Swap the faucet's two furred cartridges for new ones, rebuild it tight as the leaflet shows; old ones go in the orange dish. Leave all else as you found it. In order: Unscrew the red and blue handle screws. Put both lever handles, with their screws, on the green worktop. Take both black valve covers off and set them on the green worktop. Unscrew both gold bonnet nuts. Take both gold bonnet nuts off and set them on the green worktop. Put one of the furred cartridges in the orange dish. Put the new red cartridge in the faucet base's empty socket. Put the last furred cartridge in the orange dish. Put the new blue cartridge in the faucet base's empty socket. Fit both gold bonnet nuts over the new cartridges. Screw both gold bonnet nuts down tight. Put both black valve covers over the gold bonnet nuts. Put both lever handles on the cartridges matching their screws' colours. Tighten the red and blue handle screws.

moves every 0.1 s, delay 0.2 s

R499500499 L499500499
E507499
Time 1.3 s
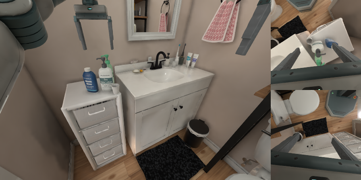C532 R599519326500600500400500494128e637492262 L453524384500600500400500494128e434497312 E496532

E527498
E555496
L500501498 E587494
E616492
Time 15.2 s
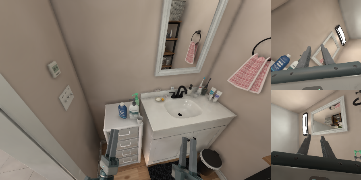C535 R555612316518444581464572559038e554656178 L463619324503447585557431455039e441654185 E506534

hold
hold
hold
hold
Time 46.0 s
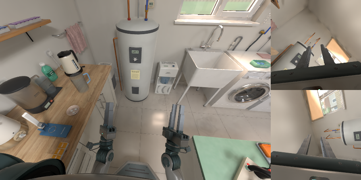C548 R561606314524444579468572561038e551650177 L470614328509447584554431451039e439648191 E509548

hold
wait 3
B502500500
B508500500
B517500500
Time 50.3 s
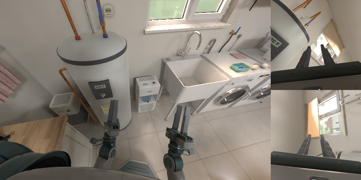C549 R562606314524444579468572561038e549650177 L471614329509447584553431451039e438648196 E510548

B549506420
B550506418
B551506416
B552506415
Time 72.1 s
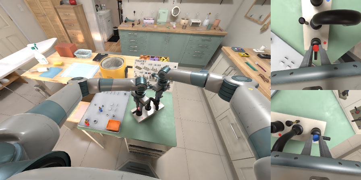C549 R549668372501600500569500573024e606576314 L508668346500600500581500441024e424599336 E510548

R498498500500426501500 L500498498500426500500
R498499500500426501500 L500498498500426500500
R498499500500426500500 L501498498500426500500
R499499500500425500500 L500498498500426500500
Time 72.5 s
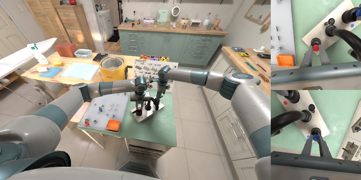C549 R548668372500600500490500600024e606573315 L508668346500600500597500522024e425607332 E510548

R499498499500425500500 L500498498500426500500
R499498499500425500500 L500498498500441500500
R499498499500426500500 L500498498500462500500
R499498499500441500500 L499498498500481500500
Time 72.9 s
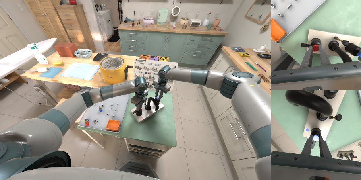C549 R548668372500600500418500557024e605572315 L508668346500600500550500587024e427616327 E510548

R499498499500464500500
hold
hold
hold
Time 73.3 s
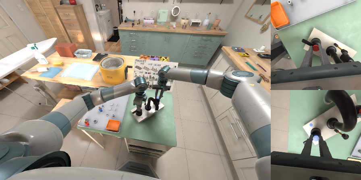C549 R548668372500600500400500509024e605572315 L508668346500600500535500594024e427617326 E510548

hold
R499498499501523500514 L499498498500503500514
R499498499501547500500 L499498498500507500500
R499498499500566500500e498502500 L500498498500526500500
R500500498500572500500 L500499499500547500500
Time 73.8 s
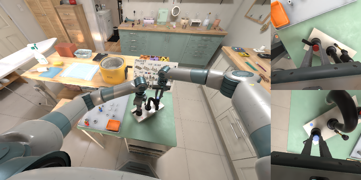C549 R548668372500600500404500529038e605572315 L508668346500600500538500593038e427617326 E510548

R500500499500573500500 L500499500500564500500
R500500499500574500500 L500499500500571500500
R500499499500574500500 L500499499500573500500
R500499499500574500500 L500499498499573500500
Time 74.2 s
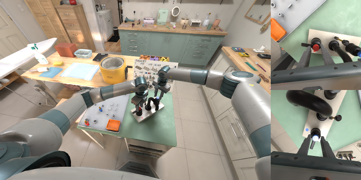C549 R548668372500600500458500591038e605573315 L508668346500600501585500553038e426610331 E510548

R500499498500574500500 L500499498499574500500
R500499499501574500500 L500499499499574500500
R500499499501573500500 L500499499500574500500
R500499499501573500500 L499499499500573500500
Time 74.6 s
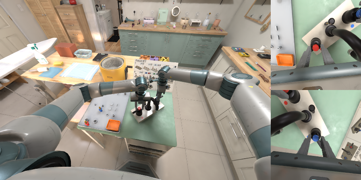C549 R548668372500600500531500595038e606575314 L508668346500600500598500481038e425602335 E510548

R499499499500573500500e497505500 L499499499500573500500
R499499499500574500500 L499498499499573500500
R500499499500574500500 L500498499499574500500
R500499499500574500500 L500499499499574500500
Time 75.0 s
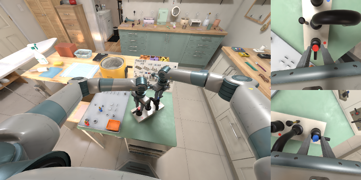C549 R548668372500600500592500539038e606577314 L508668346499600500550501414038e424595338 E510548

R501498498500574500500 L500499499499574500500
R500498498500574500500 L500499499500573500500
R500498498500574500500 L500499499499573500500
R500499499500573500500 L500498499500574500500
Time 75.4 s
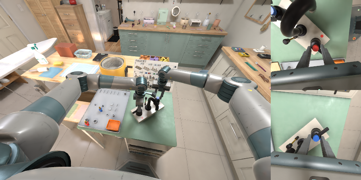C549 R548668372500600500585500447038e606579313 L508668346499600500458500409038e425588341 E510548

R500500499500573500500e497506500 L500499499499574500500
R500499500500574500500 L500499499499574500500
R500499499500572500500 L500499499500573500500
R500499499500555500500 L500499499500573500500
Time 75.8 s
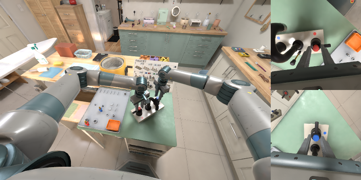C549 R548668372499600500526500403038e606581312 L508668346499600500407499463038e426582343 E510548

R500499498500533500500 L499499499500572500500
R500499499500515499500 L499499499500555500500
R500499499500505500462 L500499499500530500462e505490503
R499499499500500500500 L500499499500493500500
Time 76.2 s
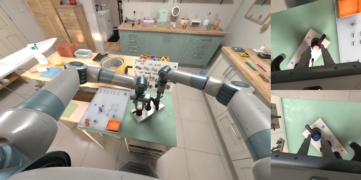C549 R548668372499600500468500405038e607583312 L508668346500600500410500544038e427577345 E510548

R499499499500495500500 L500498498500461500500
R500499500500478500500 L500498498500439500500
R500499500500456500500 L500498499500429500500
R500498500501438500500 L500498499500426500500
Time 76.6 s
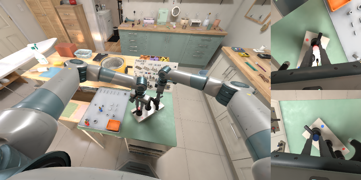C549 R548668372500600500468500405024e606583312 L508668346500600500407499536024e427578344 E510548

R500498500501430500500 L501498499500426500500
R500498500501427500500 L501498499500426500500
R500498500501426500500 L501498499500426500500
R500498500501425500500 L500498499500426499500
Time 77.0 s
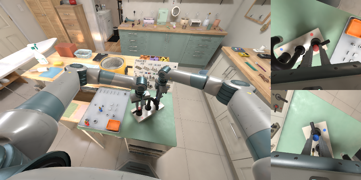C549 R548668372500600499534500406023e606581312 L508668346499600500411499454024e426584343 E510548

R499498500501425500500 L500499499500426499500
R499498500501425500500 L500499499500426500500
R499498500501425500500 L500499499501426500500
R499498500501425500500e496493504 L500499499501426500500
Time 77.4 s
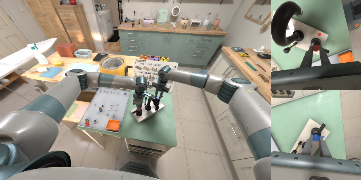C549 R548668372500600499593500464023e606578313 L508668346500600500477500403024e424590340 E510548

R499498500500425500500 L500499499501427500500
R499498500500426500500 L500499499500427500500
R499498500500426500500 L500499498500427500500
R499498500501425501500 L500499498501426500500
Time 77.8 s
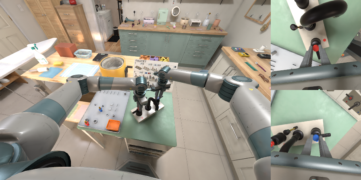C549 R548668372500600499583500557024e606576314 L508668347500600500567500426024e424597337 E510548

R499498500501425501500 L500498498501426500500
R499498500500425501500 L501498498501426500500
R498498500500425500500 L501499498500426500500e505521489
R498498500500425500500 L501499498500426500500
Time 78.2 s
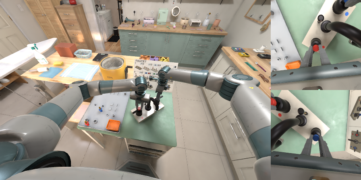C549 R548668372500600500522500598024e606575314 L508668346500600500600500491024e424605333 E510548

R498498500500425500500 L501499498500427500500
R498498500500426500500e495495503 L501498498500427500500
R498498500500426500500 L501498498500442500500
R498498499500426500500 L501499498500462499500
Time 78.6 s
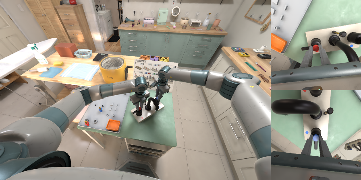C549 R548668372500600500441500580024e606573315 L508668346500600500572500569024e426613329 E510548

R498498499500440500500 L501499498500482499500
R498498499500463500500
hold
hold
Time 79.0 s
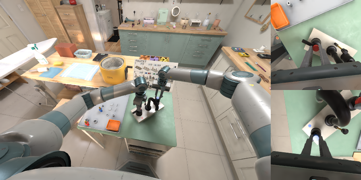C549 R548668372500600500401500516024e605572315 L508668346500600500536500593024e427616327 E510548

hold
hold
R499499499500523500515 L501499499500503500515
R499499499500547500500 L501499499500508500500
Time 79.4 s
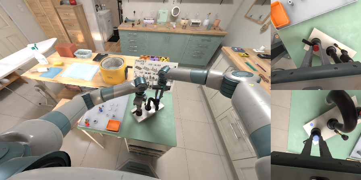C549 R548668372500600500400500509024e605572315 L508668346500600500535500594024e427616327 E510548

R499499499500565500500 L500499499500526500500
R500499499500571500500e499503500 L500499499500547500500
R500499499500573500500 L500499499500564500500
R501499499500574500500 L499499499500571500500
